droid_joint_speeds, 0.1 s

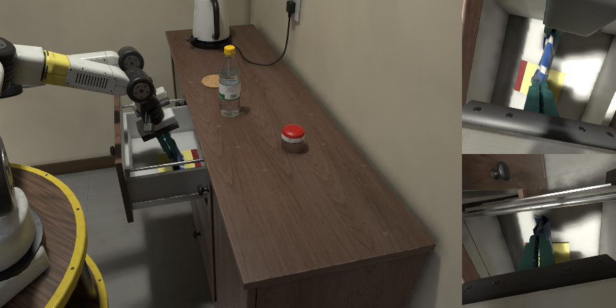R joints -57 94 -70 91 -94 -49 99, 680 -14 136, 25 -15 -96, -72 63 -28, 5. L joints 35 101 86 71 -97 72 -97, 751 68 142, 12 -30 -95, -71 64 -29, 3. Camera -87 -698 884, 68 42 -60, 52 -85 0

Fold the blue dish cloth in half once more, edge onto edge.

[-0.05, 0.02, 0.01, 0.01, -0.03, -0.02, 0.15, 1.00, 0.02, 0.00, 0.00, 0.01, 0.05, 0.03, -0.10, 1.00]
